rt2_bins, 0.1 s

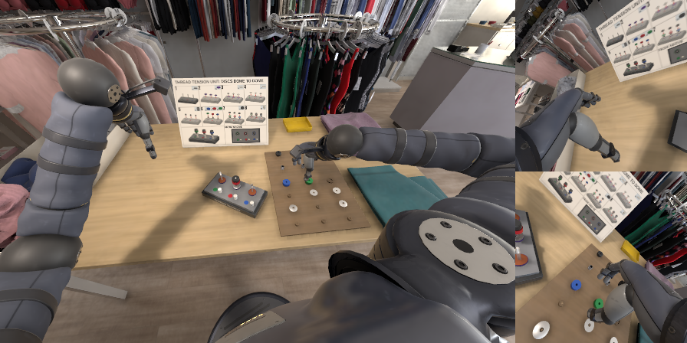R 403 -360 113, 0 0 -100, 97 -25 0, 61, tips 15 9 125, 24 84 125, 6 85 125, -10 40 66, -21 39 60. L 609 47 238, 0 0 -100, -100 0 0, 96, tips 15 12 123, 21 -106 124, 4 -106 125, -13 -107 122, -28 -104 102. Base. Camera 120 -38 544, 59 -32 -74, -47 -88 0

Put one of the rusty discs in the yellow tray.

0 134 143 130 128 128 128 74 128 130 128 128 126 128 128 126 128 128 128 128 128 128 128 128 128 128 128 128 128 0 128 128 128 128 128 128 128 128 128 128 128 128 128 128 128 128 128 128
